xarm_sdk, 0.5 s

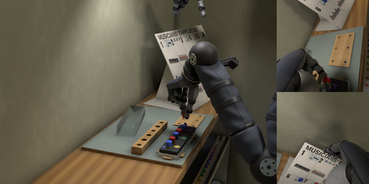R 550 46 344, 0 0 -100, 100 0 0, 96, tips 15 -12 123, 21 106 124, 4 106 125, -13 107 122, -28 104 102. L 386 267 76, 5 -3 -100, -88 48 -6, 4, tips 15 -33 124, 16 -58 126, 7 -45 63, -10 -43 56, -22 -42 51. Camera -274 1198 446, 65 -71 -27, -74 -68 3
right.set_servo_cartesian([550.3, 46.2, 344.3, -180.0, 0.0, 90.0])
right.set_gripper_position(850)
right.move_thumb(14.9, -12.0, 123.1)
right.move_index(21.1, 105.6, 124.2)
right.move_middle(3.9, 106.2, 125.3)
right.move_ring(-12.6, 106.7, 121.6)
right.move_little(-28.2, 104.3, 102.2)
left.set_servo_cartesian([386.1, 266.8, 76.1, -176.8, 0.1, -118.4])
left.set_gripper_position(35)
left.move_thumb(15.0, -33.0, 124.2)
left.move_index(15.7, -58.4, 125.6)
left.move_middle(6.8, -45.4, 62.5)
left.move_ring(-10.4, -43.1, 55.7)
left.move_little(-21.8, -41.8, 50.6)

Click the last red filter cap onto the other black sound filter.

right.set_servo_cartesian([550.4, 46.5, 344.2, -180.0, 0.0, 90.0])
left.set_servo_cartesian([378.3, 270.7, 64.4, -177.0, 0.1, -118.5])
left.set_gripper_position(0)
left.move_thumb(15.7, -41.7, 122.2)
left.move_index(17.4, -50.6, 122.5)
left.move_middle(6.7, -45.4, 62.3)
left.move_ring(-10.2, -42.6, 56.0)
left.move_little(-21.3, -41.3, 51.4)
